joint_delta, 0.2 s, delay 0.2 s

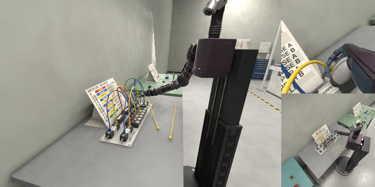R joints -4 34 -1 68 34 7 80, 496 -411 90, 84 42 -34, 45 -89 0, 0, tips 15 33 90, 16 48 92, 5 38 52, -8 37 47, -18 36 42. Torso joints 863. Base. Camera 534 862 541, -7 -95 -31, -100 6 2

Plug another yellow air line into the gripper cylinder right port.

R515500478470502528509500t502518488i503483487m500500499r499500500l500500500 B500500500
